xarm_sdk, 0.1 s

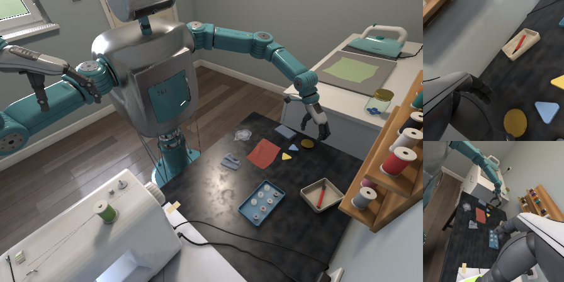R 310 -360 452, 0 0 -100, 50 87 0, 96, tips 15 -12 123, 21 106 124, 4 106 125. L 681 309 74, 0 0 -100, -97 26 0, 68, tips 15 -6 124, 21 -88 125, 4 -88 125. Camera 841 -398 693, -53 46 -71, 72 69 -9
right.set_servo_cartesian([309.6, -360.0, 452.1, -179.8, -0.1, 149.9])
right.set_gripper_position(850)
right.move_thumb(15.0, -12.1, 123.1)
right.move_index(21.2, 105.7, 124.2)
right.move_middle(4.1, 106.4, 125.3)
left.set_servo_cartesian([681.5, 309.3, 73.5, -179.9, -0.1, -105.0])
left.set_gripper_position(598)
left.move_thumb(15.1, -5.7, 124.2)
left.move_index(20.7, -88.3, 125.2)
left.move_middle(4.0, -88.2, 125.2)

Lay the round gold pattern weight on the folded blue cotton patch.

right.set_servo_cartesian([309.8, -359.9, 451.8, -179.8, -0.1, 149.9])
right.move_thumb(15.0, -12.0, 123.1)
right.move_index(21.2, 105.6, 124.3)
right.move_middle(4.0, 106.3, 125.3)
left.set_servo_cartesian([681.3, 309.4, 69.9, -179.9, 0.0, -105.0])
left.set_gripper_position(599)
left.move_thumb(15.1, -5.4, 124.2)
left.move_index(20.7, -88.6, 125.2)
left.move_middle(4.0, -88.0, 125.1)
